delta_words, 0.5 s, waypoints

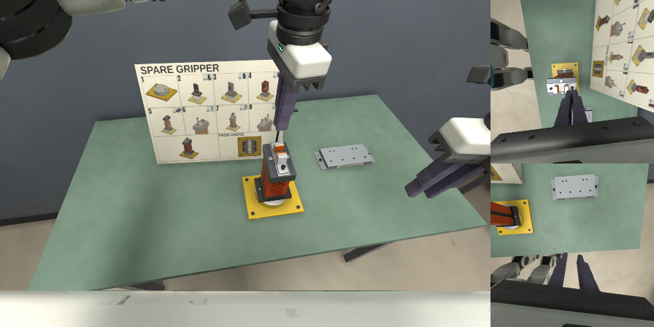R 349 357 192, 0 100 1, 100 0 -6, 24. L 75 296 319, 0 100 0, -23 0 97, 4. Base. Head 0 54. Camera 1360, 0 81 58, 100 0 0

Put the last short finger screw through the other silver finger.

R right 0 L down 4 cw 63 close 4 B500500500 E500500
